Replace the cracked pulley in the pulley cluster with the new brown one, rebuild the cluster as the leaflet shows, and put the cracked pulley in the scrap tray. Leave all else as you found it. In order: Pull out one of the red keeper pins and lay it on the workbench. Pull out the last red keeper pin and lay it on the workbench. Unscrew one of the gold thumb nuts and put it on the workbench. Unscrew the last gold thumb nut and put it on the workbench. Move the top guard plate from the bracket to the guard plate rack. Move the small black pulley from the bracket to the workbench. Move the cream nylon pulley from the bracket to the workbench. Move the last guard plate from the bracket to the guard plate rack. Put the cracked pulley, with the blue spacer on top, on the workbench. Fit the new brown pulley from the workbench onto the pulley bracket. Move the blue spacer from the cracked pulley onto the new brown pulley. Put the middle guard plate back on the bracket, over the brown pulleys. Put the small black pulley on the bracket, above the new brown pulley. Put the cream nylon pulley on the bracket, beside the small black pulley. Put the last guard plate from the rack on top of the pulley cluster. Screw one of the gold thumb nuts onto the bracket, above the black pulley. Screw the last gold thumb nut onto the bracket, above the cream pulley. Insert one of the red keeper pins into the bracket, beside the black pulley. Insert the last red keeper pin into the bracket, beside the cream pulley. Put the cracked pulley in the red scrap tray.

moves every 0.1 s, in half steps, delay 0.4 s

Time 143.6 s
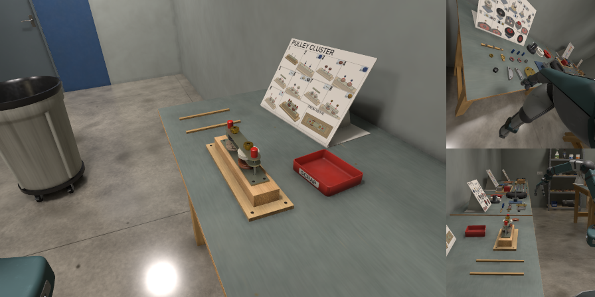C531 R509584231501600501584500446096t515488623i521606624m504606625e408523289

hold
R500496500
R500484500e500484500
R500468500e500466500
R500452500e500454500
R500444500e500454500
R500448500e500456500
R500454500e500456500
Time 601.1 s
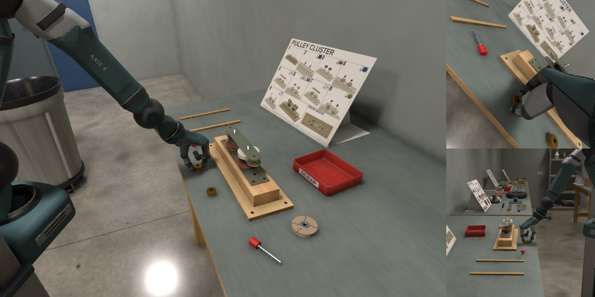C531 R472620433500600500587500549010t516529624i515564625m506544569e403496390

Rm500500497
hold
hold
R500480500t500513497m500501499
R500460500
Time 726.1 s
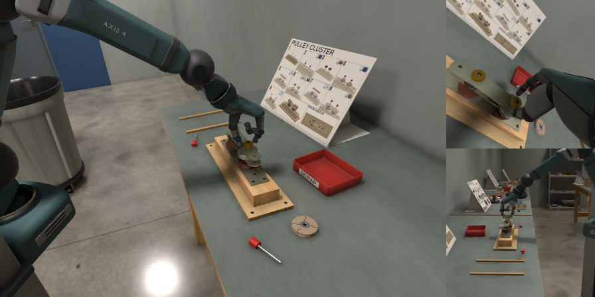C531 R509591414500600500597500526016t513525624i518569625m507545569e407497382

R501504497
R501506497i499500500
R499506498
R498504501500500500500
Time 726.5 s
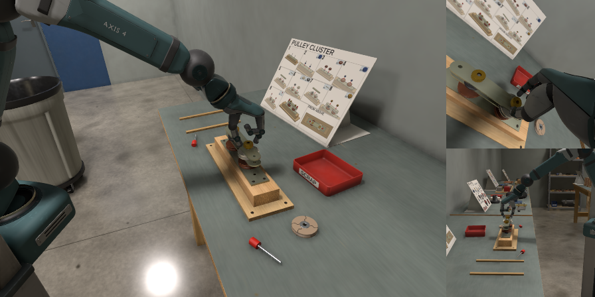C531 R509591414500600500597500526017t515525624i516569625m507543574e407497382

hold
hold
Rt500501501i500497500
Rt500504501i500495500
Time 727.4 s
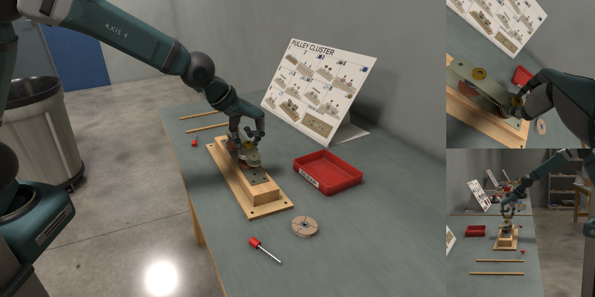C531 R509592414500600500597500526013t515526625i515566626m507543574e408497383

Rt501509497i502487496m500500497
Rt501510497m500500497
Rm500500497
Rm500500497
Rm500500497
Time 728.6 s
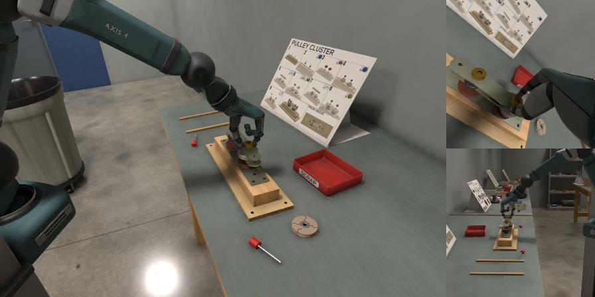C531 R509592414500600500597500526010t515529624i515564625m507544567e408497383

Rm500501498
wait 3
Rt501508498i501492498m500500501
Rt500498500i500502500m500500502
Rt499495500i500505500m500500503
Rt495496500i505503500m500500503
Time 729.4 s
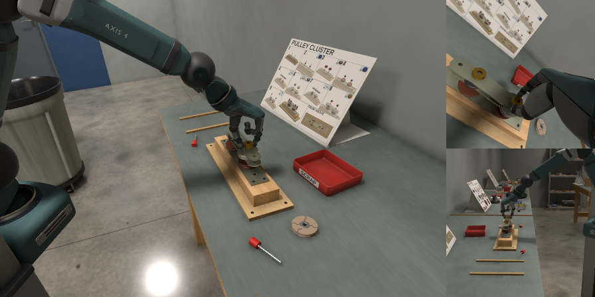C531 R509592414500600500597500526010t515529624i515565625m507545563e408497383

Rt489500500i511499500
Rt485505500i514495500m500500502
Rt488507500i512493500
Rt495509500i504492499m500500502
Rt504511499i497490498
Rt509512499i493488497
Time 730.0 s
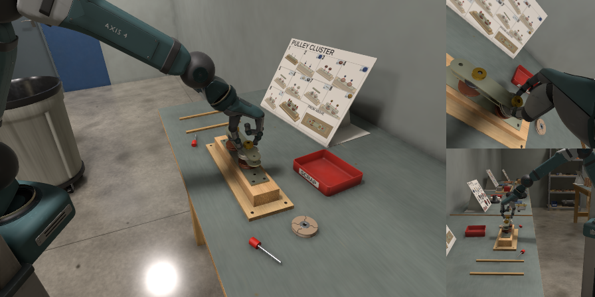C531 R509592414500600500597500526015t508526624i523567626m507544566e408497383

Rt511508499i495492498
Ri495493498
Rt511507499m500500501
Rt511508498i494493497
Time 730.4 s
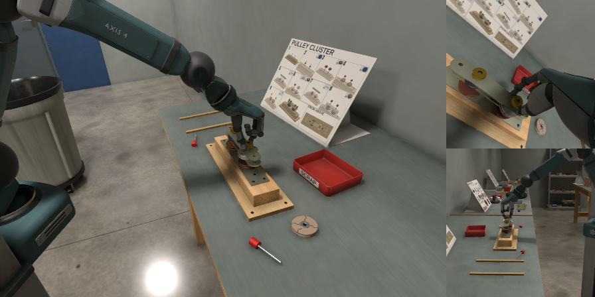C531 R509592414500600500597500526002t500534624i530559625m507544568e408497383

Rt512508497i494493496
Rt512509497i493492496
Rt512510497
Rt510511497i495490497
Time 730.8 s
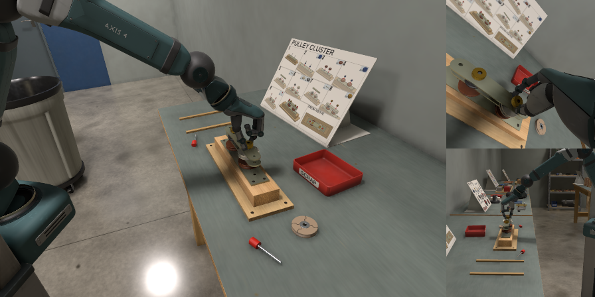C531 R509592414500600500597500526004t503533624i527559626m507544569e408497383

Rt509512496
Rt504499499i497501500
Rt502496500i499503500
Rt502495500i500504500
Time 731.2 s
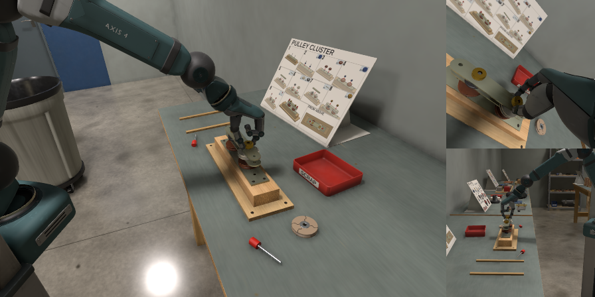C531 R509592414500600500597500526009t510530624i519563625m507544569e408497383

Rt498497500i502503500
Rt491499500i508501500
Rt485504500i513496500
Rt484507500i514493500
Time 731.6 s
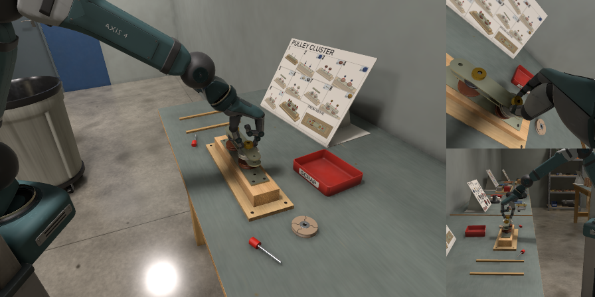C531 R509592414500600500597500526013t516527624i515567626m507545569e408497383

Rt491508500i508492500
Rt500510499i500491498
Rt508512499i495488497
Rt510512498i494488496
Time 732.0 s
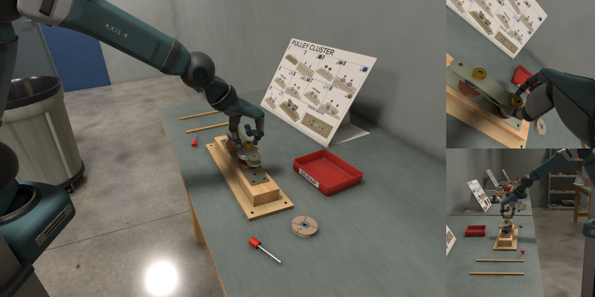C531 R509592414500600500597500526015t508526624i523568626m507545569e408497383

Rt510507500i495493498
Rt511507499
Ri494493497
Rt512508498i494493497
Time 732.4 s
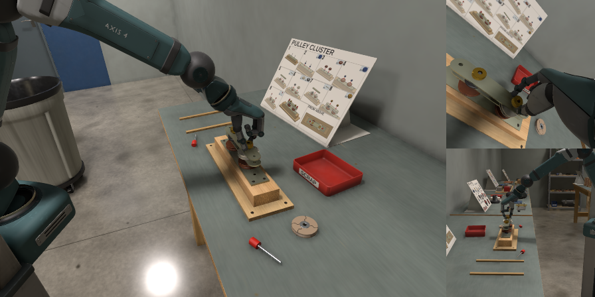C531 R509592414500600500597500526001t501535624i529558625m507545569e408497383

Rt512509497i493492496
Rt513510496i494491496
Ri495490496
Rt510512496i497489497
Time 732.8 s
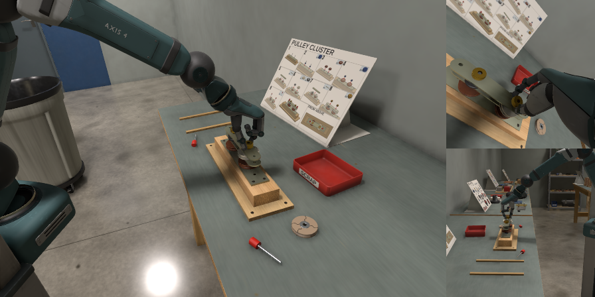C531 R509592414500600500597500526004t503533625i526559626m507545569e408497383

hold
Rt503498500i498502500
Rt502495500i499504500
Rt500495500
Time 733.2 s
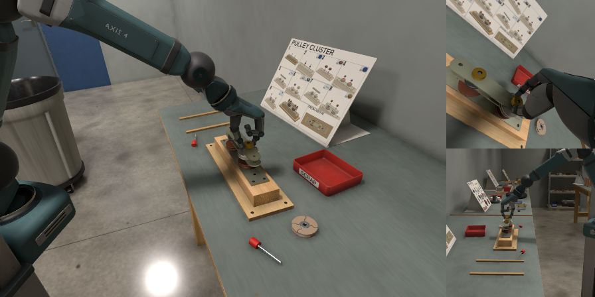C531 R509592414500600500597500526009t512530624i518564626m507545569e408497383

Rt494497500i505502500
Rt487502500i512498500
Rt484506500i515494500
Rt488508499i511493499
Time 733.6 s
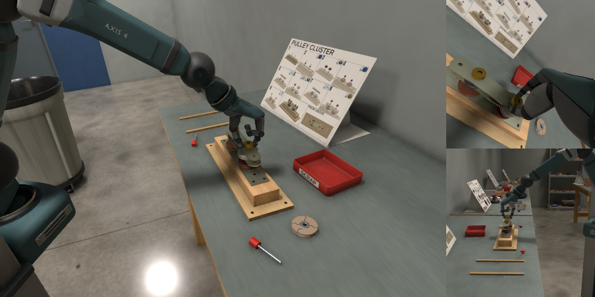C531 R509592414500600500597500526013t516527624i515566626m507545569e408497383

Rt497509500i504492499
Rt505511499i496490498
Rt509512499i493488497
Rt510508500i494492498
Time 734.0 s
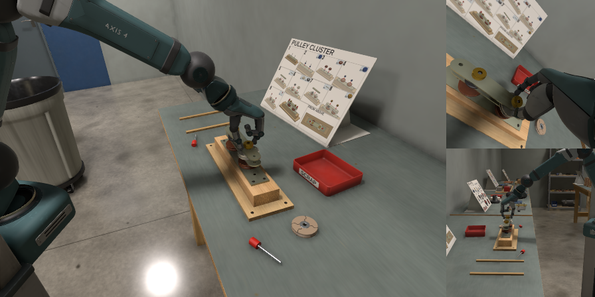C531 R509592414500600500597500526011t502528624i528565626m507545569e408497383

Rt510507499
Rt511507498i495493497
Rt511508498i495493497
Rt512509497i494492496
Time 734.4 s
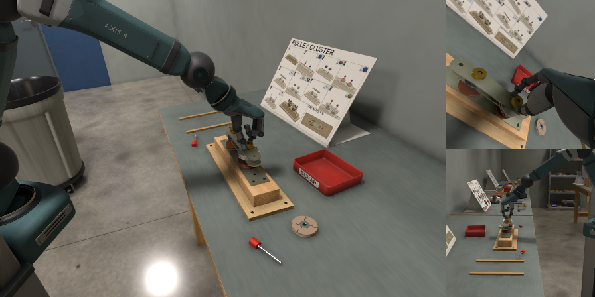C531 R509592414500600500597500526001t501535624i528558625m507545569e408497383

Rt512510497i494492496
Rt512511496i494491496
hold
Rt509512496i498489497
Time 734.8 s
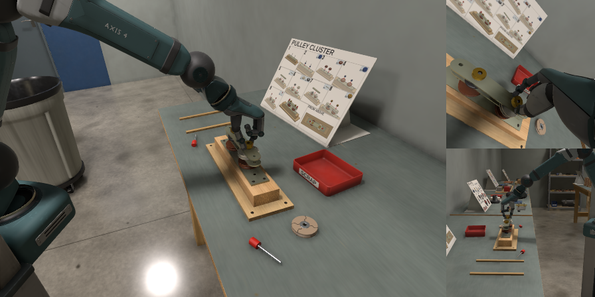C531 R509592414500600500597500526006t505532624i525560626m507545569e408497383

Rt504499500i498501500
Rt502496500i498504500
Rt501495500i499504500
Rt497497500i503503500
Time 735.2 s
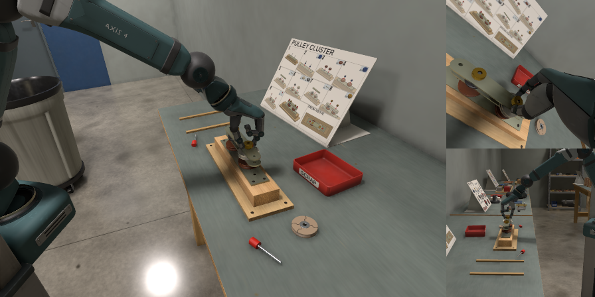C531 R509592414500600500597500526010t513530624i517564625m507545569e408497383

Rt489500500i509500500
Rt484505500i514495500
Rt485507500i513493500
Rt493509499i507492499
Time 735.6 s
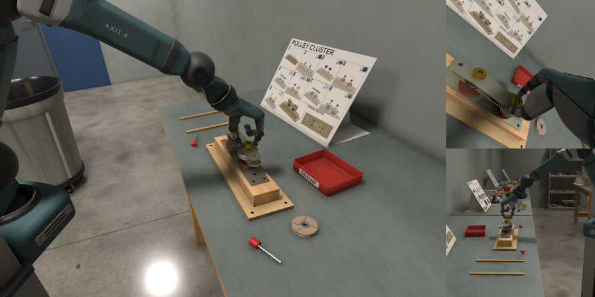C531 R509592414500600500597500526015t516526624i515567626m507545569e408497383

Rt502510499i499490498
Rt509512499i494488497
Rt511508500i494491498
hold
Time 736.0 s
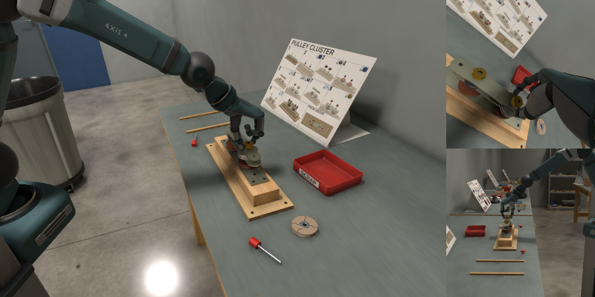C531 R509592414500600500597500526011t501529625i529565626m507545569e408497383

Rt510507499i495493498
Rt511508498i495493497
Rt512508497i494493496
Rt512509497i493492496
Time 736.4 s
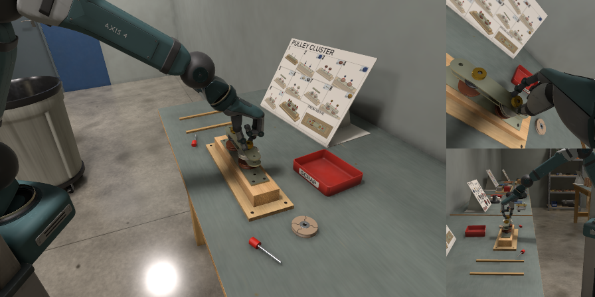C531 R509592414500600500597500526002t501534624i528558625m507545569e408497383

Rt512510497i493491497
Rt511511497i495490497
Rt509512496
Rt505500500i498500500
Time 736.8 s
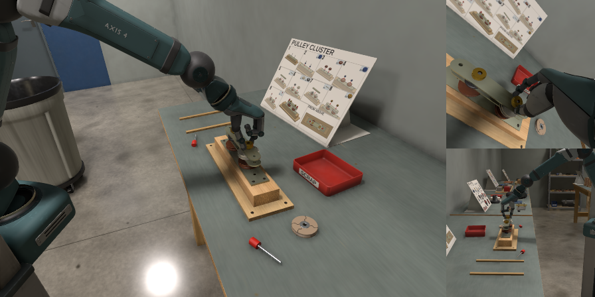C531 R509592414500600500597500526007t506531624i524561626m507545569e408497383

Rt503497500i499502500
Rt502495500i498505500
Rt499496499i500503499
Rt492498499i506501499
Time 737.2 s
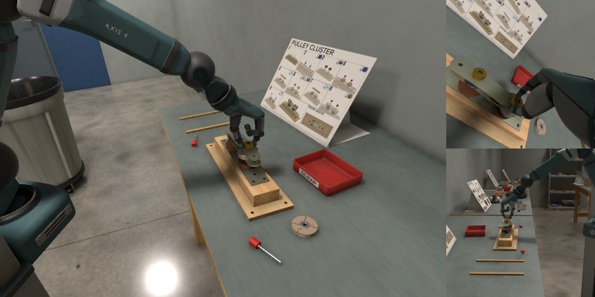C531 R509592414500600500597500526010t514530625i516564626m507545569e408497383

Rt486503500i513497500
Rt484507500i515494500
Rt490509500i510493500
Rt499510500i502491499
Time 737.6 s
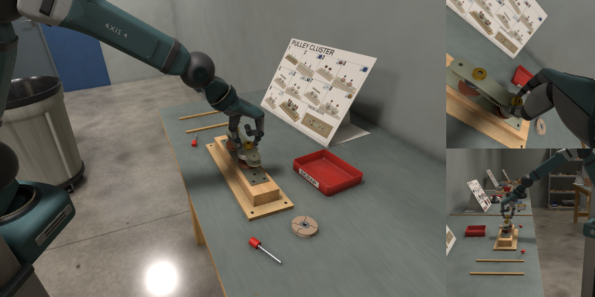C531 R509592414500600500597500526016t516525624i515568626m507545569e408497383

Rt506512499i495489498
Rt509512499i493488497
Rt510507499i495492498
Rt510507499i495493497
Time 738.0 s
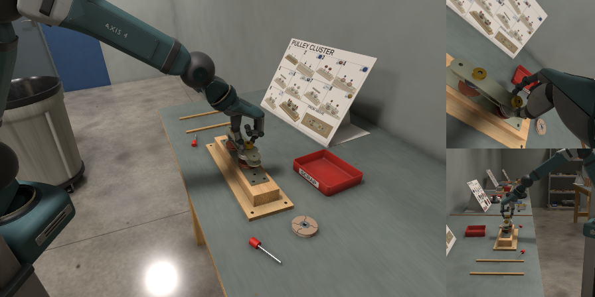C531 R509592414500600500597500526009t500530624i530563626m507545569e408497383

Rt511507498
Rt511508498i494493497
Rt512509497i494493496
Rt512510497i493492497
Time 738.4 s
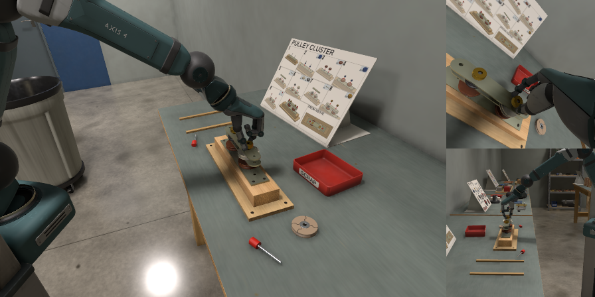C531 R509592414500600500597500526002t501535624i527558626m507545569e408497383

Rt511511496i494491496
Rt510512496i496489497
Rt508512496
Rt503499500i499501500
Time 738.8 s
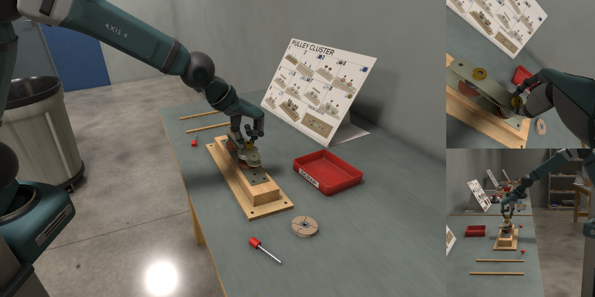C531 R509592414500600500597500526007t506531625i523561626m507545569e408497383

Rt502495500i499504500
Rt500495500i499504500
Rt495497500i504503500
Rt488501500i511499500
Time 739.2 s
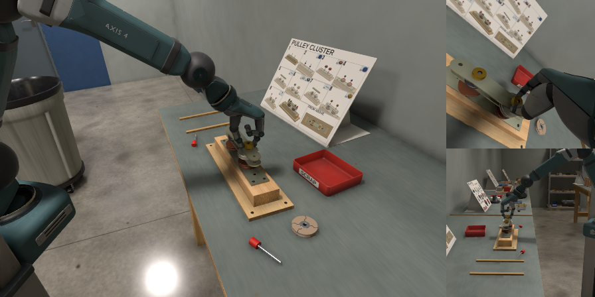C531 R509592414500600500597500526010t515530624i515564626m507545569e408497383

Rt484506500i515495500
Rt487508500i513493500
Rt495509500i505492499
Rt504511499i498489498
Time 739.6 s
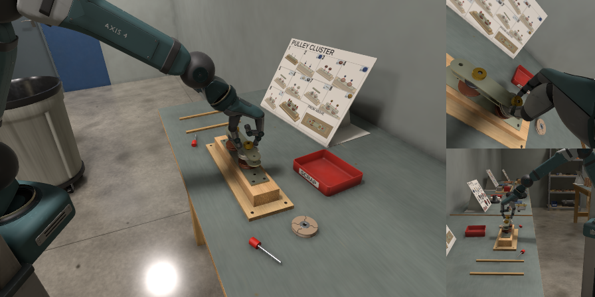C531 R509592414500600500597500526016t515525624i515568626m507545569e408497383

Rt509512499i493487497
Rt511508499i494491497
hold
Rt511507499i495493497
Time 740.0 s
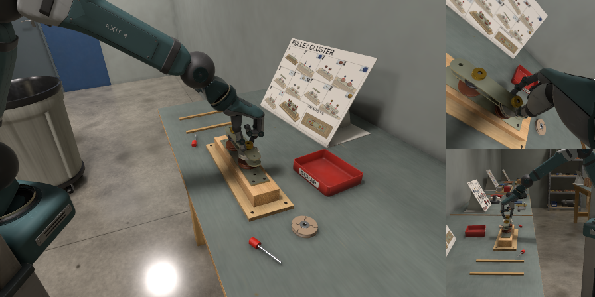C531 R509592414500600500597500526007t499532625i531562626m507545569e408497383

Rt511508498i494493497
Rt512508497i494493496
Rt512509497i493492497
Rt512510496i494491496
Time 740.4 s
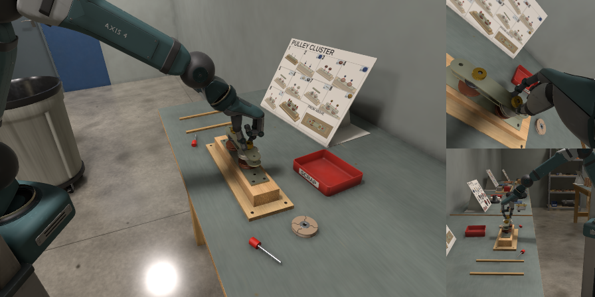C531 R509592414500600500597500526003t502534625i527558625m507545569e408497383

Rt511511497i495490497
Rt509512496
Rt504500500i498501500
Rt502497500i499503500
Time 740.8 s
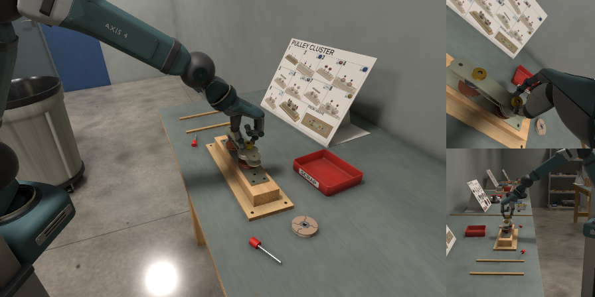C531 R509592414500600500597500526009t509530624i521563626m507545569e408497383

Rt501495500i499504500
Rt498496500i502503500
Rt491499500i508501500
Rt485504500i513496500
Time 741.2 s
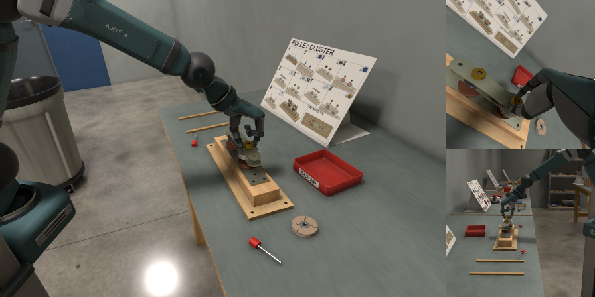C531 R509592414500600500597500526010t516529624i515565626m507545569e408497383

Rt484508500i514493500
Rt491509499i508492499
Rt500510499i500491498
Rt508512499i495489497
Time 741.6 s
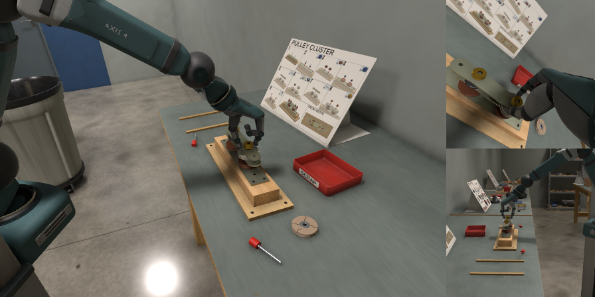C531 R509592414500600500597500526017t514525624i518568626m507545569e408497383

Rt510511499i494489497
Rt510507499i495493498
Rt511507499
Rt511507498i494493497
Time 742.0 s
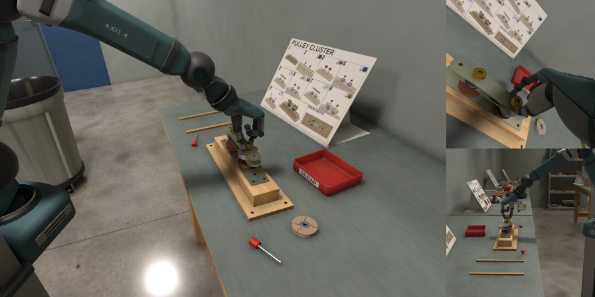C531 R509592414500600500597500526004t500534624i530560625m507545569e408497383

Rt512508498i494493497
Rt512509497i493492496
Rt512510497i494491497
Rt512511496i495490496
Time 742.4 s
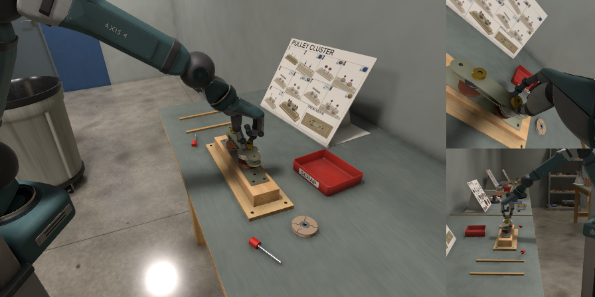C531 R509592414500600500597500526003t503533624i527559625m507545569e408497383

Ri497489497
Rt508512496
Rt503498500i498502500
Rt502495500i499505500
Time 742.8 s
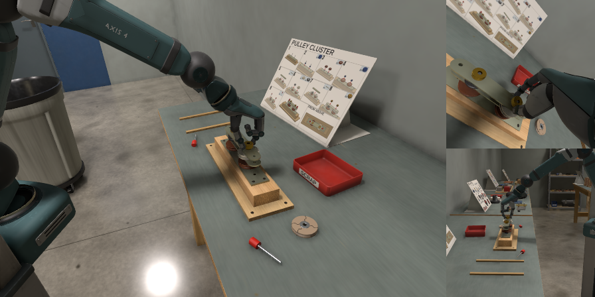C531 R509592414500600500597500526009t509530624i520563626m507545569e408497383

Rt500495500
Rt494498500i505502500
Rt487502500i512498500
Rt484506500i515494500
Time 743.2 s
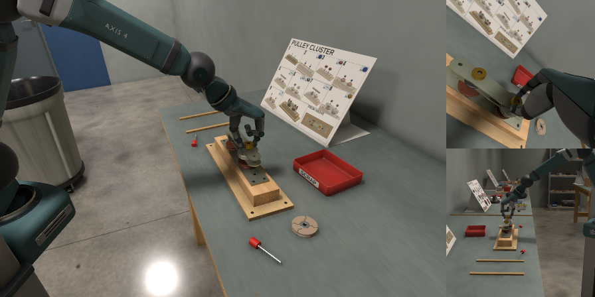C531 R509592414500600500597500526011t516529624i515565626m507545569e408497383

Rt488508500i511492500
Rt497509500i504491499
Rt505511499i496489497
Rt509512498i493488496
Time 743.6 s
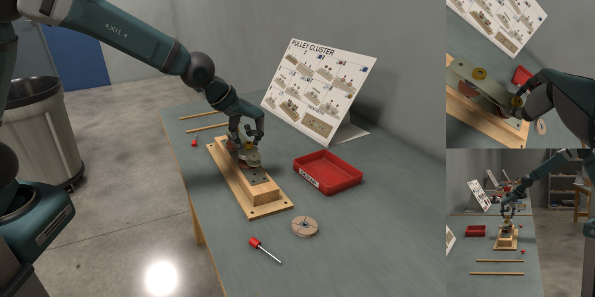C531 R509592414500600500597500526016t510525624i520568626m507545569e408497383

Rt510508499i494492498
Rt510507499i495493498
Rt511507499
Rt511508498i495493497
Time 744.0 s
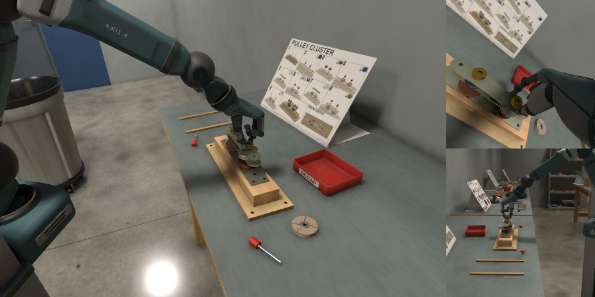C531 R509592414500600500597500526002t501534624i529558625m507545569e408497383

Rt512509497i494493496
Rt512510497i493492496
Rt512511496i494491496
Ri495490497
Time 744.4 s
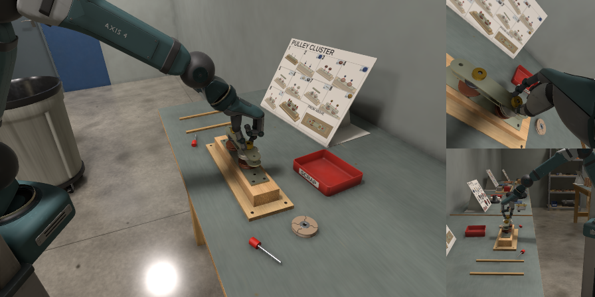C531 R509592414500600500597500526004t503533624i526559626m507545569e408497383

Rt508512496i498489497
Rt503499500i498501500
Rt502496500i500503500
Rt501495500i499504500
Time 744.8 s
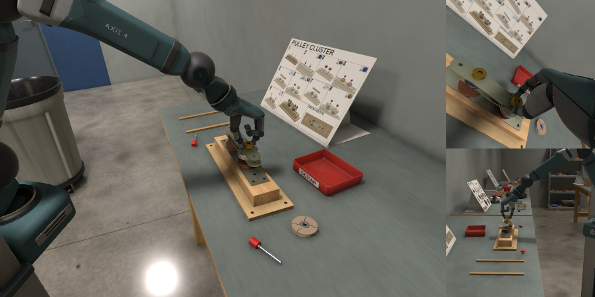C531 R509592414500600500597500526009t511530625i519563626m507545569e408497383

Rt497497500i503503500
Rt489500500i509500500
Rt484505500i514496500
Rt485507500i514493500
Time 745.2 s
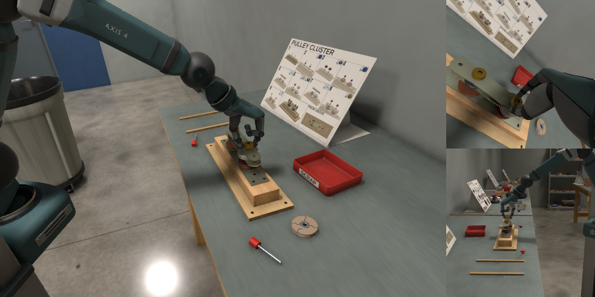C531 R509592414500600500597500526013t516528624i515566626m507545569e408497383

Rt493509499i507492499
Rt502510499i499490498
Rt509512499i494488497
Rt511508500i494491498
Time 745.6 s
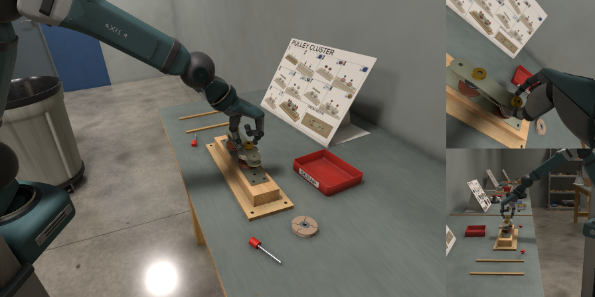C531 R509592414500600500597500526015t507526624i524567626m507545569e408497383

hold
Rt511507499i495493497
Rt511508498i495493497
Rt512508497i494493496
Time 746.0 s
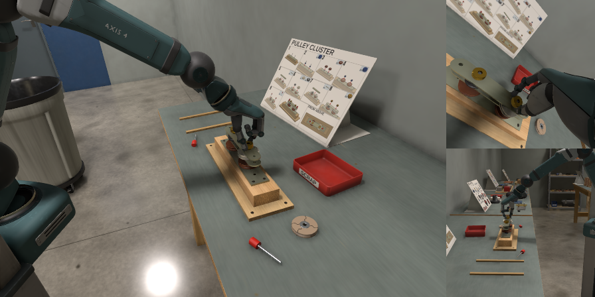C531 R509592414500600500597500526001t501535624i529558625m507545569e408497383

Rt512509497i493492497
Rt512510497i493491497
Rt511511497i495490497
Rt509512496
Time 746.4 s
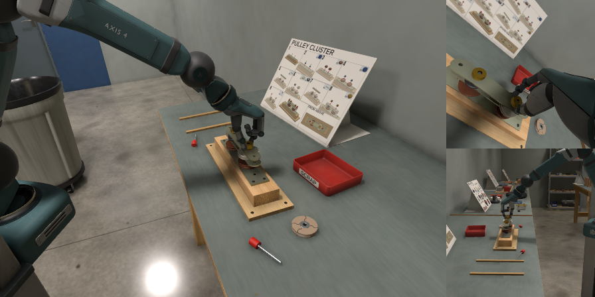C531 R509592414500600500597500526005t504533625i526560626m507545569e408497383

Rt505500499i498500499
Rt503498499i498503499
Rt502495500i498505500
Rt499496500i500503500
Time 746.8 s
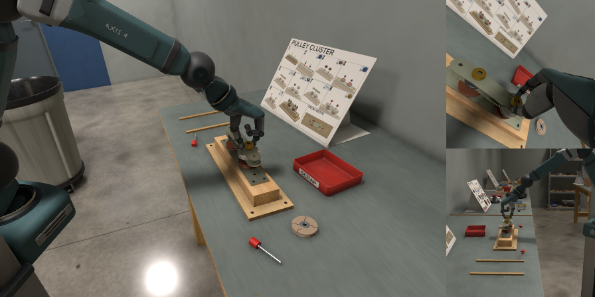C531 R509592414500600500597500526010t513529625i517564626m507545569e408497383

Rt493498500i507501500
Rt486503500i513497500
Rt484507500i515493500
Rt489508500i510492500
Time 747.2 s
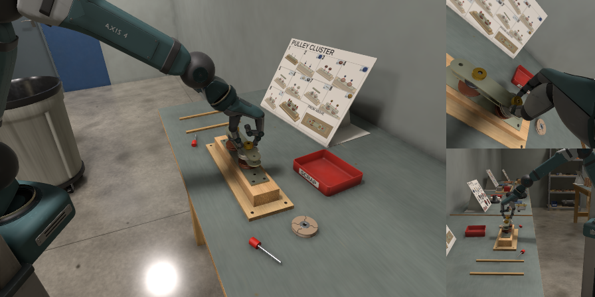C531 R509592414500600500597500526014t516527624i515567625m507545569e408497383

Rt499510500i502491499
Rt506512499i495489498
Rt509512499i493488497
Rt510508499i495492497
